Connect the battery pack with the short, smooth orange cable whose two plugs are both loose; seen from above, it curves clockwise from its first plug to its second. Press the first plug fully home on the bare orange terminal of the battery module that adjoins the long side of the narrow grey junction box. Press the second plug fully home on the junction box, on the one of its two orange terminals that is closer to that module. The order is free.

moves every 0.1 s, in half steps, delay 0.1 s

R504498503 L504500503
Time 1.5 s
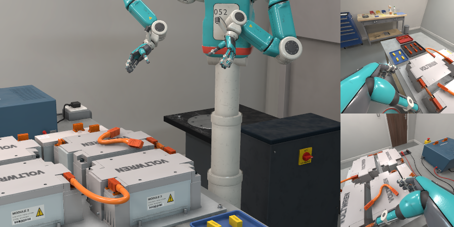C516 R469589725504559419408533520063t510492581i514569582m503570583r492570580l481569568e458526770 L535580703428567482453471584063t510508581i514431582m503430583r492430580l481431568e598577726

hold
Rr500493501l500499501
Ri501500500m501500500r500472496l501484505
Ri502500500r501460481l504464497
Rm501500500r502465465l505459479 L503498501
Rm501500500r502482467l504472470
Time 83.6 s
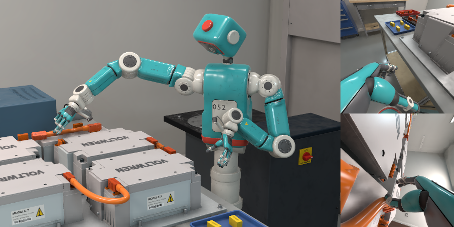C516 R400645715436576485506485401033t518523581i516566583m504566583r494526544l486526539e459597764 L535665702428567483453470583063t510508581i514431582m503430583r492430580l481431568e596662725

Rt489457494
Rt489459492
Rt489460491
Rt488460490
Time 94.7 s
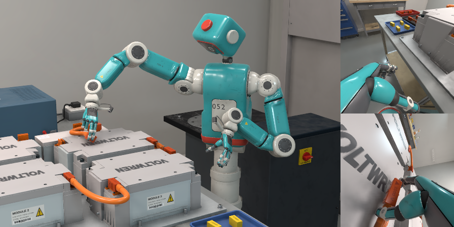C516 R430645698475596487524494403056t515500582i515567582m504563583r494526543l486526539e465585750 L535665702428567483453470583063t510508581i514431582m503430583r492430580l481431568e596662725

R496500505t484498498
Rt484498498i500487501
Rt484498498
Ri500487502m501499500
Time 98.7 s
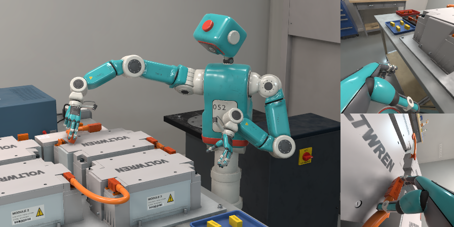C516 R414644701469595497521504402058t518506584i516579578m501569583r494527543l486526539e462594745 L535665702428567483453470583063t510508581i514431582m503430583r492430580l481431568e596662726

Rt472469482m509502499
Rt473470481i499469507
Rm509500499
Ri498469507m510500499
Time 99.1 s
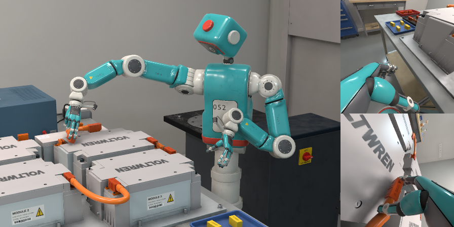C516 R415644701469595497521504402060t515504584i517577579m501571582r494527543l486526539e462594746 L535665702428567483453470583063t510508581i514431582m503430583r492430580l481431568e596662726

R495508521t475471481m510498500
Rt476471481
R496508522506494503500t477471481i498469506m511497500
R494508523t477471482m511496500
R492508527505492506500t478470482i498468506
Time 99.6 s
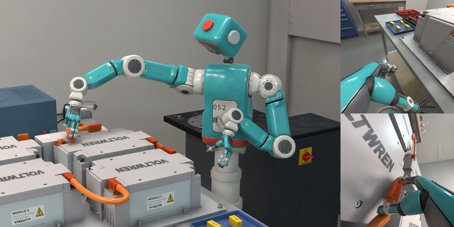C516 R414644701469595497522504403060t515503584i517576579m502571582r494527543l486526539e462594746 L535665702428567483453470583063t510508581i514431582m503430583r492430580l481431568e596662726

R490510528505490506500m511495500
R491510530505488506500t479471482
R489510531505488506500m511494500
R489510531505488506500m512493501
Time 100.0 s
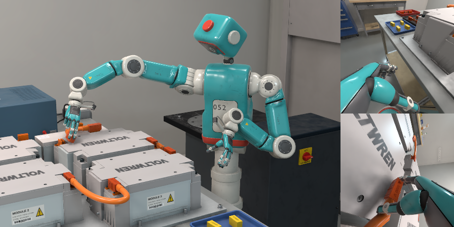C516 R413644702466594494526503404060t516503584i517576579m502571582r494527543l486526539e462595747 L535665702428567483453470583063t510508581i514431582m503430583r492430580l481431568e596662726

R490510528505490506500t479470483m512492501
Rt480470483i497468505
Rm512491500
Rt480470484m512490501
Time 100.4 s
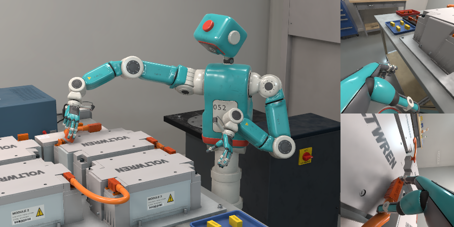C516 R412644703465593492529503404059t516504584i517575580m502571582r494527543l486526539e461596748 L535665702428567483453470583063t510508581i514431582m503430583r492430580l481431568e596662726

Rm512490501
R497508524i498468505m512489501
hold
Rt480471485m512488500
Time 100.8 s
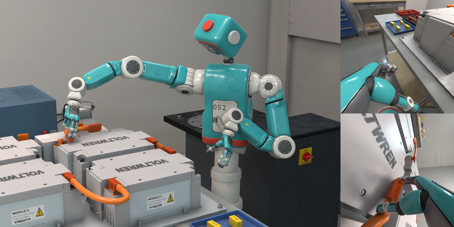C516 R412644703465593492529503404059t517503584i516575580m502571583r494527543l486526539e461596748 L535665702428567483453470583063t510508581i514431582m503430583r492430580l481431568e596662726

hold
hold
Rt479472485m512487500
R495510525508496503500
R493510526
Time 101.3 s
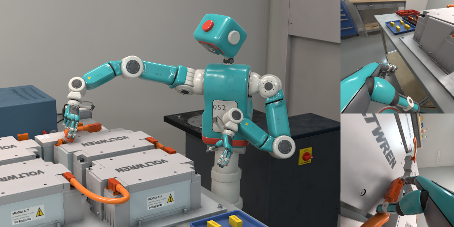C516 R412644703465593492529503404059t517504584i516575580m502570583r494527543l486526539e461596748 L535665702428567483453470583063t510508581i514431582m503430583r492430580l481431568e596662726

R492510529508498503500
R489510531507502501500m511486499
R487510532507502501500t479472486m511486499
R487510532508502503500m511485499
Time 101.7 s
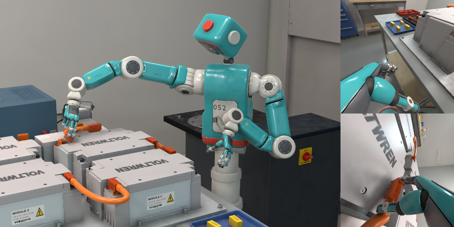C516 R412644704465593493527503404059t516504584i516575580m502570583r494527543l486526539e461596748 L535665702428567483453470583063t510508581i514431582m503430583r492430580l481431568e596662726

R490510532508502503500
R492510531508502503500
R493510531508502503500
R496510527508502503500t482471485m512484500
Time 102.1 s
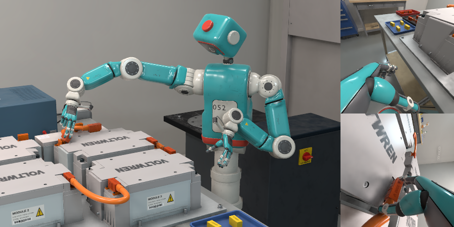C516 R409645706464593495523504403057t514505584i518575580m500570582r494527543l486526539e461597748 L535665702428567483453470583063t510508581i514431582m503430583r492430580l481431568e596662726

R497508524t483470485
hold
Rt486468485i494467505m511484501
R497508524m511483501
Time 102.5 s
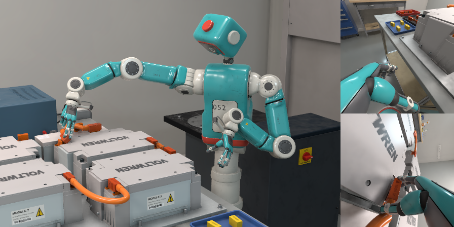C516 R409645706464593496522504403056t512506584i520575580m501570582r494527543l486526539e461597748 L535665702428567483453470583063t510508581i514431582m503430583r492430580l481431568e596662726

Rt487468485
Ri493467505
Rt488467485
Rm511481500
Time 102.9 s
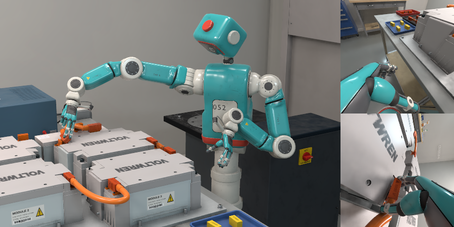C516 R409645706464593495522504403056t512506584i520575580m501570582r494527543l486526539e461597749 L535665702428567483453470583063t510508581i514431582m503430583r492430580l481431568e596662726

R494510523506498503500i493467504
R493510522506496508500t489467484i493467504m511481500
R491508521506492512500i493467504
R488508520505490513500m510482500
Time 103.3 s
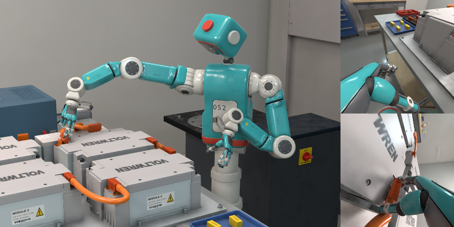C516 R409645706461592494524504403057t514505584i518575580m501568583r494527543l486526539e461597749 L535665702428567483453470583063t510508581i514431582m503430583r492430580l481431568e596662726

R486508521503488514500i493468504
R486508521504488516500
R485508519504490516500t483470485
R483508520504490516500m510485499
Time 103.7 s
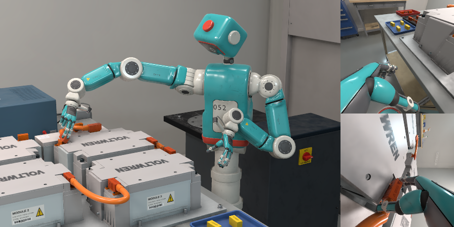C516 R408645705455589489530504405057t519503584i515574580m501566584r494527543l486526539e460598750 L535665702428567483453470583063t510508581i514431582m503430583r492430580l481431568e596662726

R482508518503490514500t479471486
R482510518504492512500m510487498
R482510518505494509500t475472487m510488498
Rt473473486
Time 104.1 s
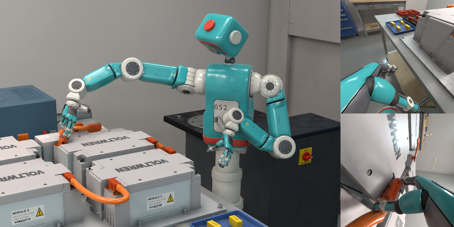C516 R407644705448584485535505406056t524502583i515574580m503564584r494527543l486526539e460599750 L536665702428567483453470583063t510508581i514431582m503430583r492430580l481431568e595662726

Rt472473486i497470503m510492498
Rt470473485m510494498
Rt469474485i497470503m510495499
Rt468474485m511497499
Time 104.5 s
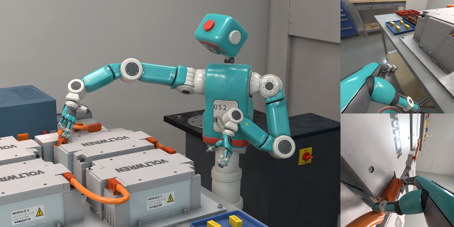C516 R406645705448584485535505407055t524502583i515572581m504561583r494527543l486526539e460599750 L535665702428567483453470583063t510508581i514431582m503430583r492430580l481431568e595662725

Rm511498499
Rt467475484m511499499
R488508515505494506500t466474484i496471503m512500499
R485508515505492509500m512502499
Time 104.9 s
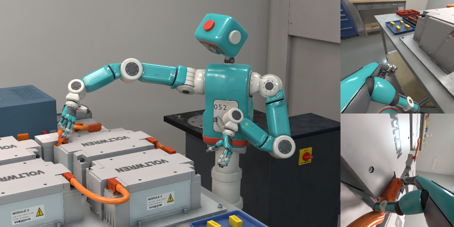C516 R406645705448584485535505407055t523502583i516572581m504562582r494527543l486526539e460599750 L535665702428567483453470583063t510508581i514431582m503430583r492430580l481431568e595662725

R484506513506490511500m512503499
R482508514506490511500i495472503m512504499
R480508510504490512500m512504499
R479508511504490512500m511505499
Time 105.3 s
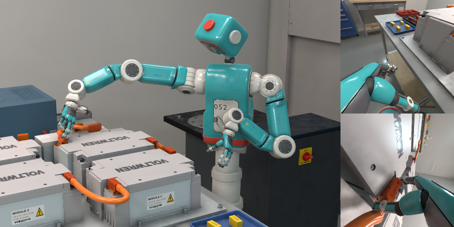C516 R406645705445582482539506408055t524502582i517572581m506563583r494527543l486526539e459601750 L535665702428567483453470583063t510508581i514431582m503430583r492430580l481431568e595662725

R478508509504488512500m511506499
R477508508504488512500
R477508508504490512500t463475485i494473503m510506498
Rt462475486
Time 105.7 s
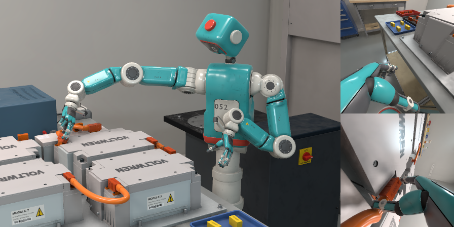C516 R405645704443579478543507410058t528502581i517572581m507568583r494527543l486526539e459604749 L535665702428567483453470583063t510508581i514431582m503430583r492430580l481431568e595662725

R479506511i496474503
Rm507498499
Rt461476486m506498499
Rm505497499
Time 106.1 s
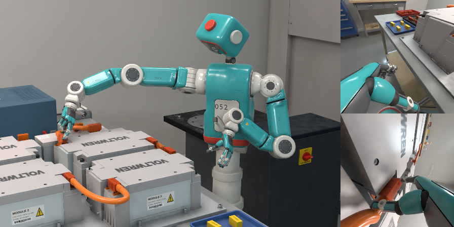C516 R405645704442578478544507410061t529501581i515571581m509572582r494527543l486526539e459605749 L535665702428567483453470583063t510508581i514431582m503430583r492430580l481431568e594662725

R480506510504494507500i496475504m504497500
Rm503496500
Ri497476504m503496500
R480506513m502496500
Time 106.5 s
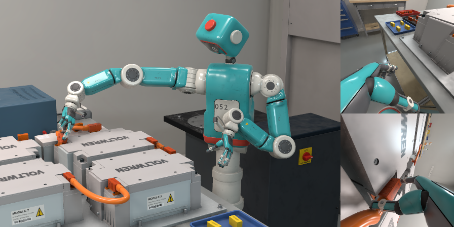C516 R405645704441578477544507411061t529500581i514571581m508571582r494527543l486526539e459605749 L535665702428567483453470583063t510508581i514431582m503430583r492430580l481431568e594662725

Ri498475504m502496500
Rm501495500
Rt461478487
R477508512505496506500i499474503m501495500
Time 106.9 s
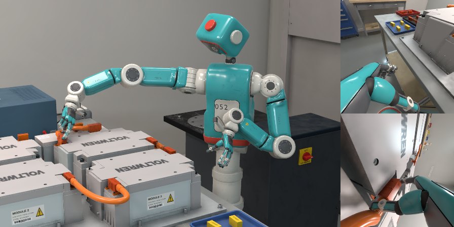C516 R405645704441578477545507411061t528500581i513571581m507570582r494527543l486526539e459605749 L535665702428567483453470583063t510508581i514431582m503430583r492430580l481431568e594662725

R477510512505496509500m500495500
R479512511505494509500m500494500
R478512509505494509500i500474503m500495501
R476514510505494509500m500496501
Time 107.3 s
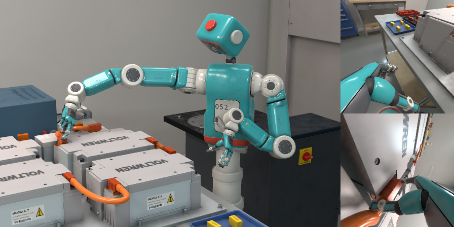C516 R405646704440577477545508411060t529499581i512570582m505569582r494527543l486526539e459605748 L535665702428567483453470583063t510508581i514431582m503430583r492430580l481431568e594662725

R476514510i502475503m500499501
R476514510504494507500i503475503
hold
Rt460480488i504476503
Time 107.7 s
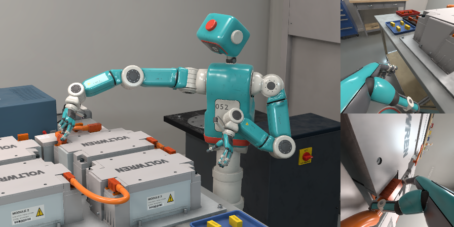C516 R404646703439576477545509411060t529499581i511569582m504568583r494527543l486526539e459606748 L535665702428567483453470583063t510508581i514431582m503430583r492430580l481431568e594662725

Rt460479488
Rt460479489i503477503
hold
Ri502478503
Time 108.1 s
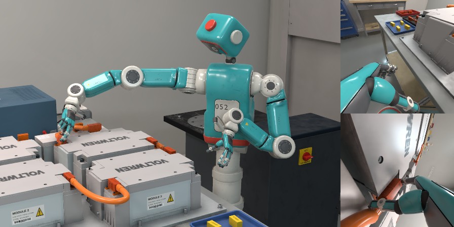C516 R404647703439576477545509411058t531500580i513569582m504568583r494527543l486526539e459606748 L535665702428567483453470583063t510508581i514431582m503430583r492430580l481431568e594662725

Ri502477503
hold
Ri503477504m500501500
Rt460477488
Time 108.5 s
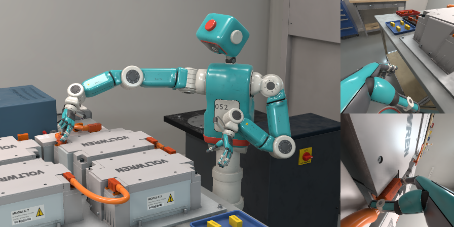C516 R404647703439576477545509411059t531500580i515570582m505568583r494527543l486526539e459606748 L535665702428567483453470583063t510508581i514431582m503430583r492430580l481431568e594662725

Ri502476503
hold
R479508516i501475503
R479508516
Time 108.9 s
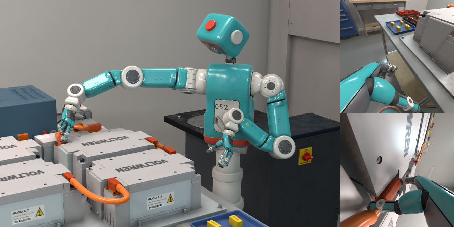C516 R404647703439576477545509411061t532498580i516570582m505569583r494527543l486526539e459606748 L535665702428567483453470583063t510508581i514431582m503430583r492430580l481431568e594662725

Ri500474503
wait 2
Ri500473503
hold
Ri500472503
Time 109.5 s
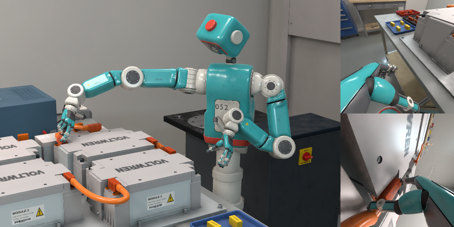C516 R404647703439576477545509411062t532498580i517570582m505569583r494527543l486526539e459607748 L535665702428567483453470583063t510508581i514431582m503430583r492430580l481431568e594662725

Rt460480489
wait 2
R477508516i499472502
hold
Ri499472503
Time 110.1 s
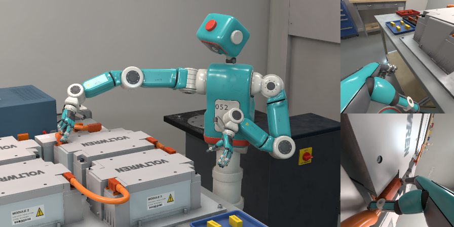C516 R404647703439576477545509411061t532498580i517571582m505569583r494527543l486526539e459607748 L535665702428567483453470583063t510508581i514431582m503430583r492430580l481431568e594662725

R479508516504494507500t460480490
hold
Rt459480490
R476508515t460480490i499472503
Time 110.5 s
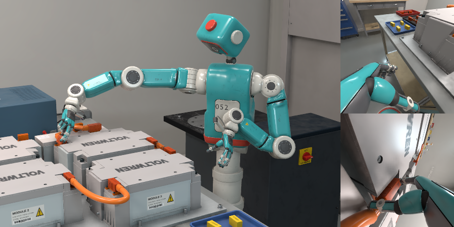C516 R404647703438575477545509411061t532499580i516571582m505569583r494527543l486526539e459607748 L535665702428567483453470583063t510508581i514431582m503430583r492430580l481431568e594662725

hold
Rt459479490
Rt459479489
Rt459478489i500472503
